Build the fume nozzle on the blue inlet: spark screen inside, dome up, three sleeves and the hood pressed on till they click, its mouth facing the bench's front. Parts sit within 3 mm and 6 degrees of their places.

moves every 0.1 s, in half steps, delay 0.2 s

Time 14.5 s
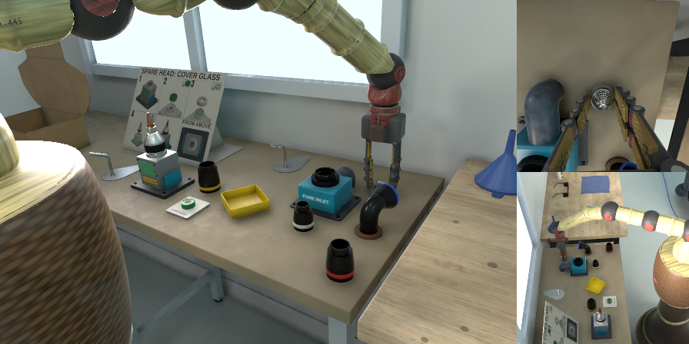C525 R564621482500600500586500448042e487495434

R481430495
R461422489499498502500
R441420486499496502500
R423422483
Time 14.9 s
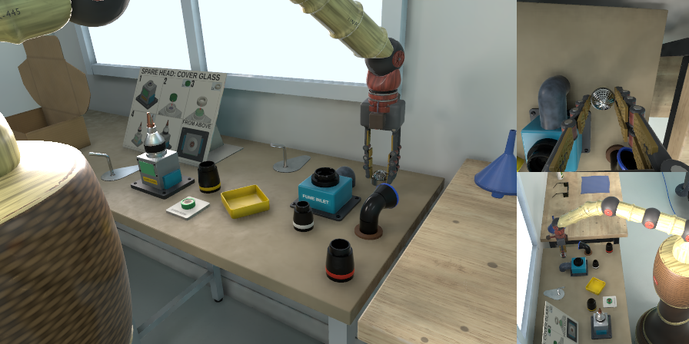C525 R563611482501600500586499448042e486484433

R411428481499496502500
R405440479
R405450479
R411468481497498501500
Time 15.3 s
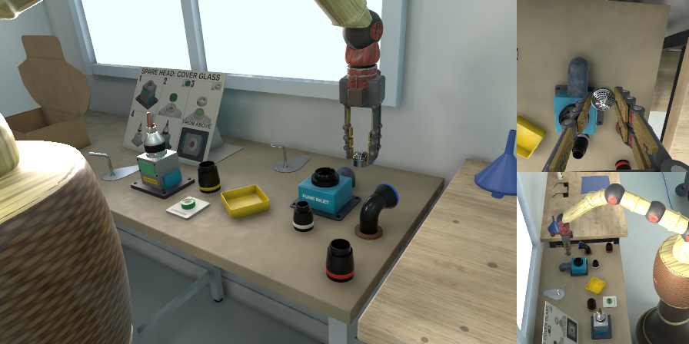C525 R548596478501600501587499450042e479459432

R425484484497496501500
R449508489
R474524494
R489522496
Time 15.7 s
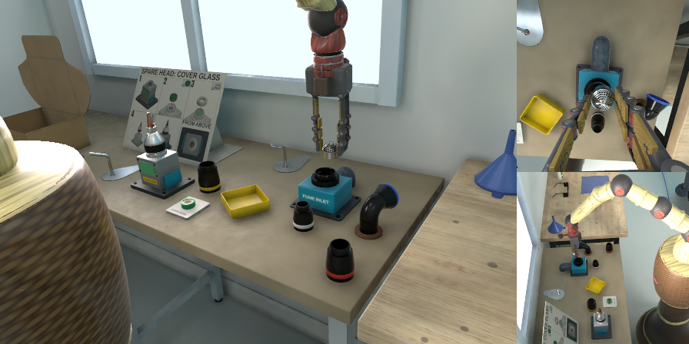C525 R530589475501600500588499452042e470444431

hold
hold
hold
hold
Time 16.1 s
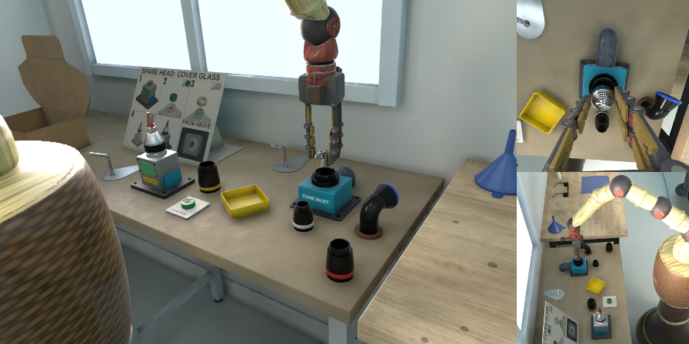C525 R527593474500600500588499453042e470445432

hold
R499498502
hold
hold
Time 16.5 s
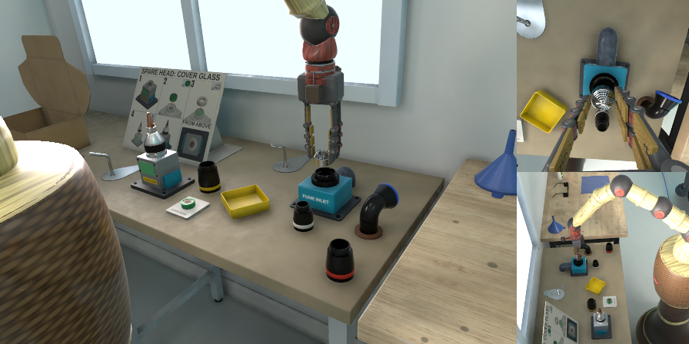C525 R527592474501600500588499453042e470444432

hold
R499502497
R501510498
R501516498
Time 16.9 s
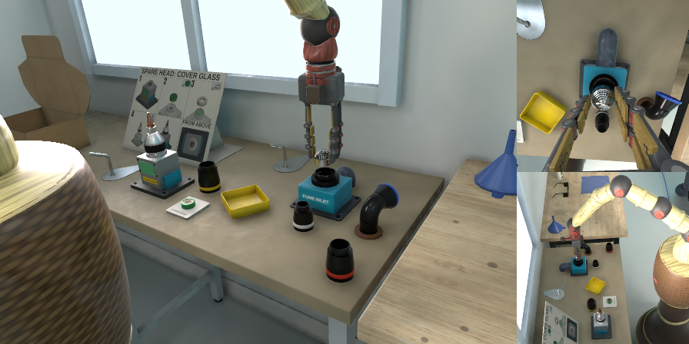C525 R527593474501600500588499453042e470445432

R503516499
R501516498
R498514499
R496512499
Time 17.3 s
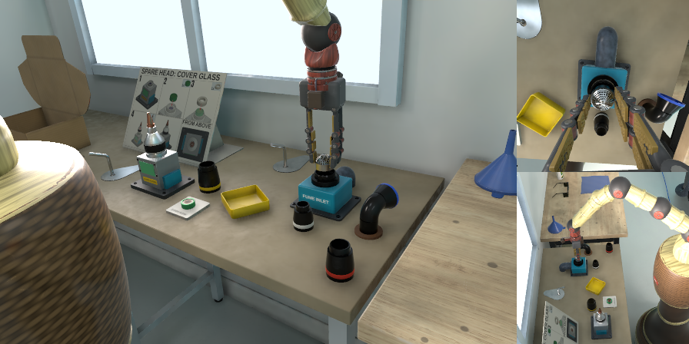C525 R528596474500600500588499453042e471448432

R498510499
R498510499
R497508497
hold
